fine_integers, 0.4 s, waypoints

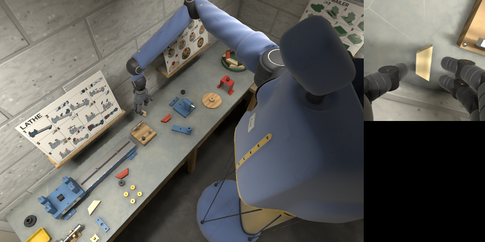R 692 -441 938, 8 -3 -100, 38 93 0, 47, tips 0 -36 177, 15 34 178, -15 34 179. Base. Camera 370 380 2106, 4 -53 -84, -100 -8 0
69173,-44121,93764,5910,30005,-273,4667,0,-3557,17651,1517,3367,17840,-1517,3352,17856,0,0,0

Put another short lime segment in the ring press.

69177,-44085,87348,5906,30012,-275,4685,0,-3486,17648,1517,3383,17838,-1517,3329,17852,0,-1,2
